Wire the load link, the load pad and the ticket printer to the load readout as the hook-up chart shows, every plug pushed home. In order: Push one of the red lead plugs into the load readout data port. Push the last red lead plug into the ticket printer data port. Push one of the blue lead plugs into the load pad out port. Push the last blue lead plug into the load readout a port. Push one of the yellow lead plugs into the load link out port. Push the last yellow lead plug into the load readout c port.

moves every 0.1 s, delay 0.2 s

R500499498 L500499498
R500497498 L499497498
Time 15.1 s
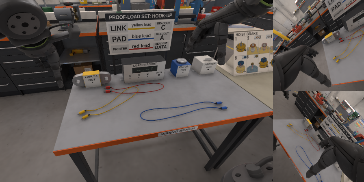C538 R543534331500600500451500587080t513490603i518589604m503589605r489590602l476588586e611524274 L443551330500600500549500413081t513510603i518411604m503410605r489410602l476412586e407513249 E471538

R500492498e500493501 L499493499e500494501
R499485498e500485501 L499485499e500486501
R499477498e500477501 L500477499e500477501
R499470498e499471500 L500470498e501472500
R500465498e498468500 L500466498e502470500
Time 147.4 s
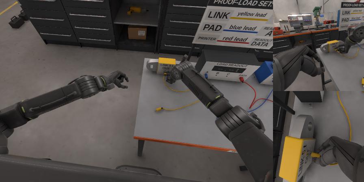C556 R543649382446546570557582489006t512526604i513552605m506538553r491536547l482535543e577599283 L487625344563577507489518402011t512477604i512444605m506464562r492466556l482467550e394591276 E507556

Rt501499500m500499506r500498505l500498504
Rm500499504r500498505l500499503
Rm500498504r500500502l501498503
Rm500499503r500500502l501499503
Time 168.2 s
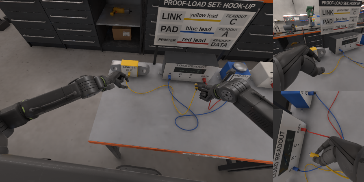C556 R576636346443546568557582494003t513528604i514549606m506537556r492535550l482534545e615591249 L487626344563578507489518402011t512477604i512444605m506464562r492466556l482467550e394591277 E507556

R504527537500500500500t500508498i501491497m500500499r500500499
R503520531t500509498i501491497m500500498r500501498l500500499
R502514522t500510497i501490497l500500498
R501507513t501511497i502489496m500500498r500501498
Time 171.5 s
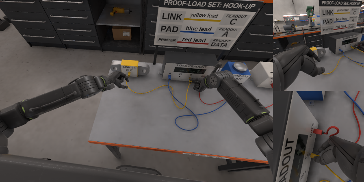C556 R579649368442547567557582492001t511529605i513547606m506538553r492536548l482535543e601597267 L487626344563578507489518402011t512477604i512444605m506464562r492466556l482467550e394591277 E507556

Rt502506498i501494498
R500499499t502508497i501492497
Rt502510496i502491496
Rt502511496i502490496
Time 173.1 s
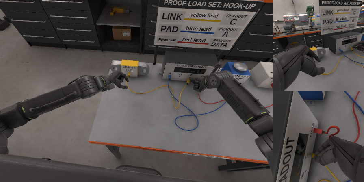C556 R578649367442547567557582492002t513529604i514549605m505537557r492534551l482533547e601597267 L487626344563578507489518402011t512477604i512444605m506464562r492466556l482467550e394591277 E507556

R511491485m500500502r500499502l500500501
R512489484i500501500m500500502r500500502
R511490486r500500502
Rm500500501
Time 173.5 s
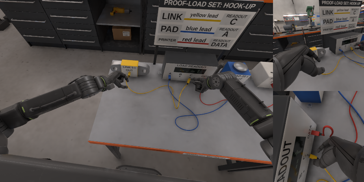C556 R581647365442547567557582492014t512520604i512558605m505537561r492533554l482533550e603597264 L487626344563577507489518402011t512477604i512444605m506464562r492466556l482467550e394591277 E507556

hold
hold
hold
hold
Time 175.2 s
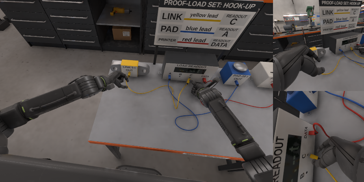C556 R578649364462522590565576508015t512520604i513559605m505537562r492534555l482533550e593612251 L487626344563578507489518402011t512477604i512444605m506464562r492466556l482467550e394591277 E507556

R493510506510508497500e450517503
R492510509
hold
hold
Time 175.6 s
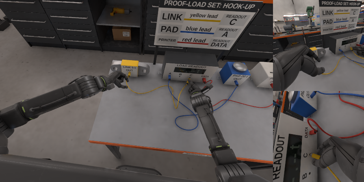C556 R577650367472510596569571513015t512520604i513559605m505537562r492534555l482533550e576622249 L487625345563577507489518402011t512477604i512444605m506464562r492466556l482467550e395592277 E507556

R498511505504502501500
hold
hold
R499509504
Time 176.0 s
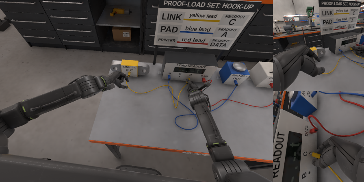C556 R576651369473513595570570511015t512520604i513559605m505537562r492534555l483533550e574621252 L487625345563577507489518402011t512477604i512444605m506464562r492466556l482467550e395592279 E507556

hold
Rl499500501
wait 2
Rt500505500i500495500
hold
Ri500495500l500501500
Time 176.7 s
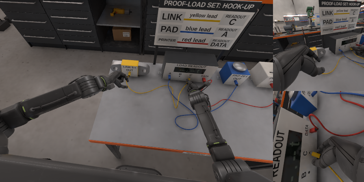C556 R576651369472514595571570510015t512520604i513559605m505537562r492534555l482532550e574621253 L487625345563577507489518402011t512477604i512444605m506464562r492466556l482467550e395592279 E507556

Rt500504500i500494500
hold
Rt500504500i501494500l500500501
Rt500504500i501494500
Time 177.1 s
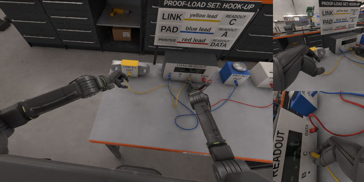C556 R576651369472514595571570510007t512525604i513553606m505537562r492534555l483533549e574621252 L487625345563577507489518402011t512477604i512444605m506464562r492466556l482467550e395592279 E507556

Rt500504500i501494500
Rt500504500i501494499
Rt500504500
Rt500504500
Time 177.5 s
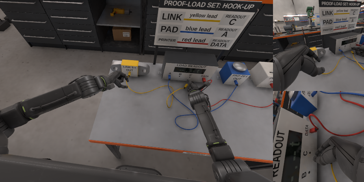C556 R576651369472514595571570510000t513530604i514546606m505537562r492534555l483533550e574621252 L487625345563577507489518402011t512477604i512444605m506464562r492466556l482467550e395592279 E507556

Rt500505500
Rt500503499i500497499
Rt501508497i501492497m500500499r500500498l499501499
Rt501511495i502488495m500500497l500500498
R499508505t501511496r500500497l500500498
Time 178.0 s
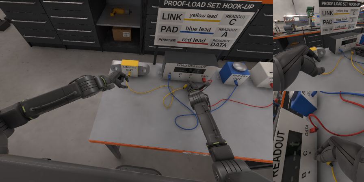C556 R576651369472514595571570510000t512534605i514543605m505537562r492534555l483533550e574621252 L487625345563577507489518402011t512477604i512444605m506464562r492466556l482467550e395592279 E507556

R500508504505501502500i502489496m500500497l500500498
R501506503501499503500m500500497r500500498l500500498e494502500
R502505502498497503500r500500498e498500501
R503502502495496504500m500500497r500500498l500500498e500499502
R503499501493494503500i502489495r500500498
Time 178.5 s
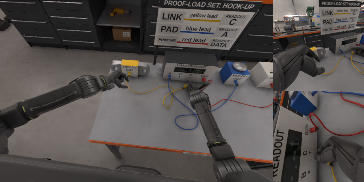C556 R576651369471516594570570509000t512535604i514542605m505537558r492533552l482533547e575621253 L487625345563577507489518402011t512477604i512444605m506464562r492466556l482467550e395592278 E507556

R503497499491493503500t502511496m500500498r500500498l500501498
R503494497489492502500m500500498r500500498
R503494497488492502500i498491496r499501498
R503493498487491502500m500501498l500501499
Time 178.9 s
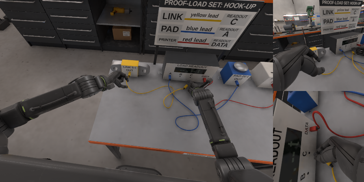C556 R576652368466524591568574506000t512535604i519540605m505537555r492533550l482533545e576620252 L487626344563577507489518402011t512477604i512444605m506464562r492466556l482467550e394591277 E507556

R502495499487491502500m500501499
R503494500487491502500r500501499l500501499
R503495500486492502500
R503495500486492501500r500501499
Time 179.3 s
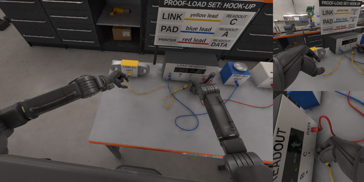C556 R577651368457535583566575502000t510537603i518539604m505538553r491534548l482535543e582616256 L487625344563577507489518402011t512477604i512444605m506464562r492466556l482467550e394591277 E507556

R502494500486492501500r500501499
R502495500488493501500e510485518
Rr500501500
hold
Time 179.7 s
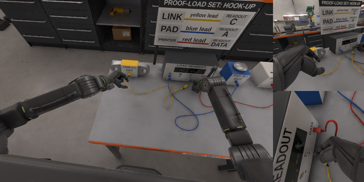C556 R577650367451545574565576497000t510537603i518539604m505538553r492535547l482535543e586612261 L487625344563577507489518402011t512477604i512444605m506464562r492466556l482467550e394591277 E507556

R501499499
hold
hold
R502494492 L500499502500497500500
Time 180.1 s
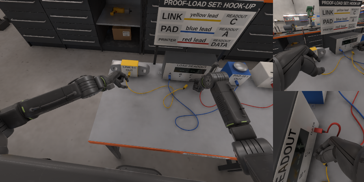C556 R577649367447551568564576493000t510537603i518539604m505538553r492536547l482535543e588609264 L487625344563578507489518402011t512477604i512444605m506464562r492466556l482467550e394591277 E507556

R503487484501499500500t503503499i497496498m500499502r500500501l500500501 L500498505499494500500
R503481477502496497500t503493501i496507501m500498506r500499503l500499503 L500497509498489499500
R502477475505491494500t503487501i496515501m500499506r500497506l501497505 L500497511497485499500
R500475476507486491500t503488501i498515501m500500505r500498507l501498505 L500497515497480499500
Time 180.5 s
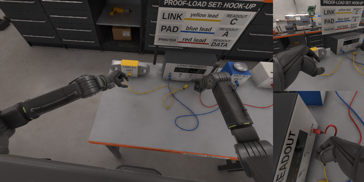C556 R578647365447551568564576494000t509536603i516541605m505537554r492536548l482535543e589609262 L487625345563578509492517402011t512477604i512444605m506464562r492466556l482467550e395592276 E507556

R497475479509482489500m500500505 L500498517496478498500
R493476481509480488500m500500502l500500502 L500499519496476498500
R490478483510480488500m500500502 L500499520496475498500
R487479485510479488500l500500501 L500500520496475499500
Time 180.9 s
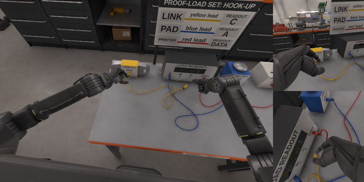C556 R578639358442551563572569509010t512523605i513555606m506536561r492534555l482533549e595609254 L486624351561577518513513402011t512477604i512444605m506464562r492466556l482467550e399598277 E507556

R486481486510479488500e517490486 L500500519496475499500e532517510
R484482487510479488500e517489488 L500501519496475499500
R483483487510480488500 L500502518496475499500
R481484487510480488500 L500504518496476499500
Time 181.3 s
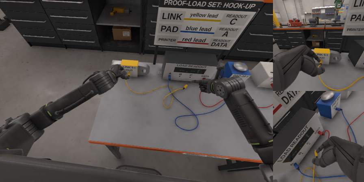C556 R574632353436553555576556533011t512522605i513556606m506536562r492534555l482533550e601607248 L486624358556577530539508408011t512477604i512444605m506464562r492466556l482467550e409604279 E507556

R480484488511480487500 L500506517496476499500
R478485489511479487500 L500507515497478499500
R476485490511479487500 L499507512497481499500
R475486490510479488500 L500505509498485499500
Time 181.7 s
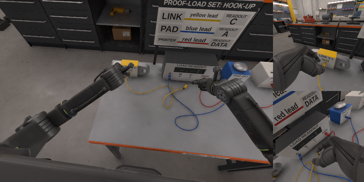C556 R568628349432557547573541555011t512522605i513556606m506536562r492534555l482533550e605604245 L486626364548578541562503421011t512477604i512444605m506464562r492466556l482467550e419608282 E507556

R473487490510480488500 L500504505499489499500
R472487490510480488500 Le513504500
R471489490510480488500 L499501500
R471490490510480487500
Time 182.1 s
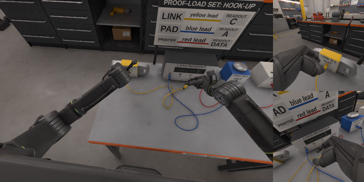C556 R560624345431562538562524575011t512522605i513556606m506536562r492534555l482533550e608602244 L486628367542578546574500433011t512477604i512444605m506464562r492466556l482467550e427610284 E507556

R470492490510479487500
R470494491510479487500
R470496491510479488500
R472500491510480488500
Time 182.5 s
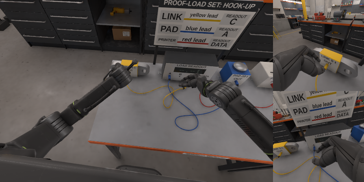C556 R551621342433568530546506589011t512522605i513556606m506536562r492534555l482533550e609600244 L486628368541578547575500434011t512477604i512444605m506464562r492466556l482467550e429611284 E507556

R474503491510480488500
R477505492510482489500
R481507493508484490500
R487509495506489493500
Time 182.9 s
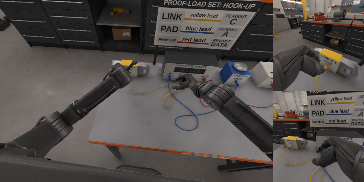C556 R543621340437574523525491596011t512522605i513556606m506536562r492534555l482533550e609599246 L486628368541578547575500434011t512477604i512444605m506464562r492466556l482467550e429611284 E507556

R491511496504493496500
R495509497
hold
hold
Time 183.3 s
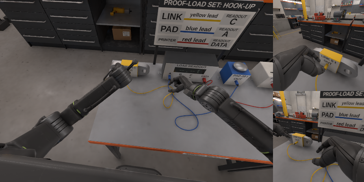C556 R538624338440577521512483598011t512522605i513556606m506536562r492534555l482533550e609599248 L486628368541578547575500434011t512477604i512444605m506464562r492466556l482467550e429611284 E507556

hold
hold
B500498500
B499491500
B498481500
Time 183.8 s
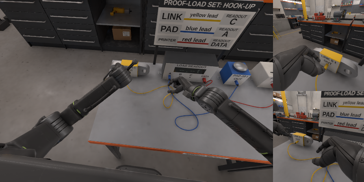C556 R538625338440577521511483598011t512522605i513556606m506536562r492534555l482533550e609599247 L486628368541578547575500434011t512477604i512444605m506464562r492466556l482467550e429611284 E507556

B497471501
B496462501
B495454500
B495447500
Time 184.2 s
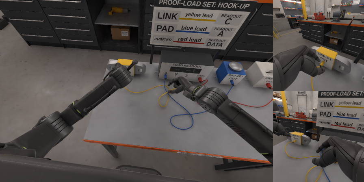C556 R539625338440577521511483598011t512522605i513556606m506536562r492534555l482533550e608599247 L487628367541578547575500434011t512477604i512444605m506464562r492466556l482467550e428611284 E507556

B494442501
B494438501
B493435501
B493434500
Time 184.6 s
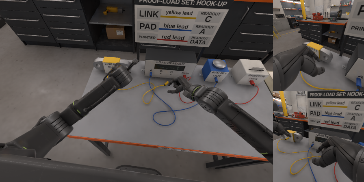C556 R538625338440577521511483598011t512522605i513556606m506536562r492534555l482533550e609599247 L486628368541578547575500434011t512477604i512444605m506464562r492466556l482467550e429611283 E507556

B493435500
B494438501
B494441501
B495447501
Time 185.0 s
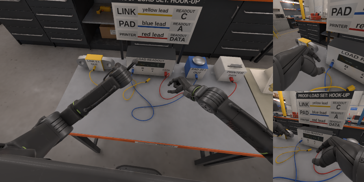C556 R538625338440577521511483598011t512522605i513556606m506536562r492534555l482533550e605599248 L486628368541578547575501434011t512477604i512444605m506464562r492466556l482467550e425611285 E507556

B495454500
B496461500
B497470500
B498480501
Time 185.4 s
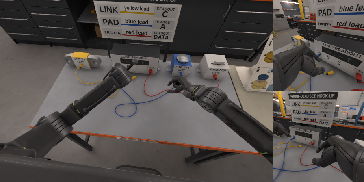C556 R538625338440577521511483598011t512522605i513556606m506536562r492534555l482533550e606600248 L485628368541578547575501434011t512477604i512444605m506464562r492466556l482467550e426611284 E507556

B499490500
hold
hold
hold
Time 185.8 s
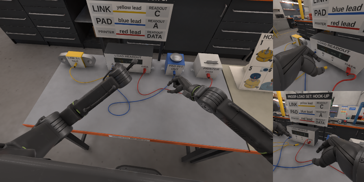C556 R537625338440577521511483598011t512522605i513556606m506536562r492534555l482533550e607600248 L485628368541578547575501434011t512477604i512444605m506464562r492466556l482467550e427611284 E507556

L501499499
hold
hold
hold
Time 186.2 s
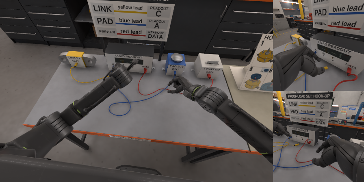C556 R538625338440577521511483598011t512522605i513556606m506536562r492534555l482533550e609599247 L486628368541578547575500434011t512477604i512444605m506464562r492466556l482467550e429611284 E507556

hold
L499509499
L499519499
L499529498500501500500
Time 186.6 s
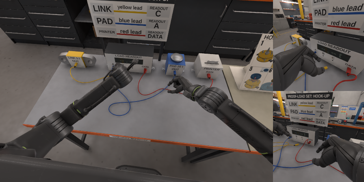C556 R538625338440577521511483598011t512522605i513556606m506536562r492534555l482533550e609599247 L486628368541578547575500434011t512477604i512444605m506464562r492466556l482467550e429611284 E507556

L498532498
L498529497
L498523497500501500500
L499514498
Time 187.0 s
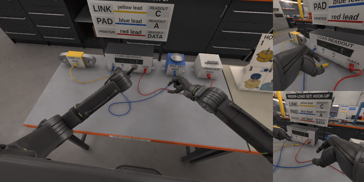C556 R538625338440577521511483598011t512522605i513556606m506536562r492534555l482533550e609599247 L486637368541578546574500433011t512477604i512444605m506464562r492466556l482467550e429613281 E507556

hold
hold
L499501500
hold
